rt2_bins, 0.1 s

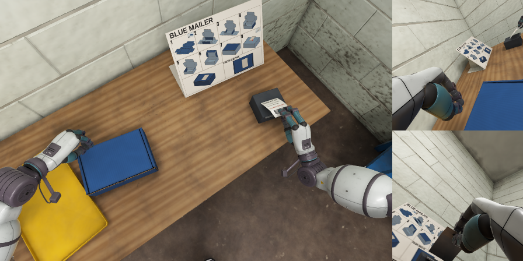R 600 -616 140, 96 -9 -26, 26 -2 97, 0, tips 22 51 152, 29 66 154, 6 65 155. L 769 99 184, 21 -22 -95, -65 70 -31, 0, tips 21 -54 152, 31 -65 154, 6 -61 153. Base. Camera 406 -161 978, 30 -13 -94, -41 -91 0

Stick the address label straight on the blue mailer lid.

0 129 137 133 128 128 128 255 128 128 128 128 128 128 128 128 128 128 128 128 128 128 128 254 128 128 128 128 128 128 128 128 128 128 128 128
